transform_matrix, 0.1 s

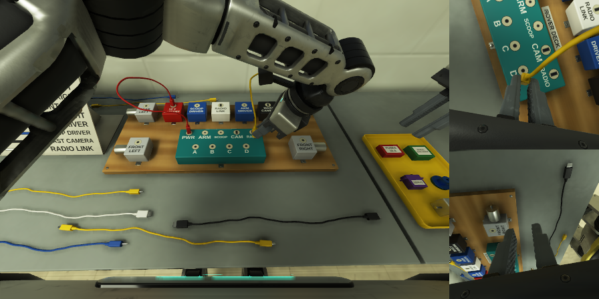R 359 -393 201, -8 40 -92, -98 -19 0, 22. L 405 -88 140, 23 41 -88, 88 -48 0, 11. Base. Head 0 53. Camera 114 0 450, 60 0 -80, 0 -100 0
right matrix: 0.177 -0.981 -0.078 0.359 -0.898 -0.194 0.395 -0.393 -0.403 0.000 -0.915 0.201; gripper: 0.022
left matrix: 0.427 0.875 0.227 0.405 0.773 -0.484 0.411 -0.088 0.470 0.000 -0.883 0.140; gripper: 0.011
base: 0.000 0.000 0.000
head: 0.000 0.929

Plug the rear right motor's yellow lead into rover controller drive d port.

right matrix: 0.177 -0.981 -0.078 0.359 -0.898 -0.194 0.396 -0.393 -0.403 0.000 -0.915 0.201
left matrix: 0.400 0.875 0.272 0.413 0.728 -0.484 0.486 -0.074 0.557 0.004 -0.831 0.119; gripper: 0.000
head: 0.000 0.928
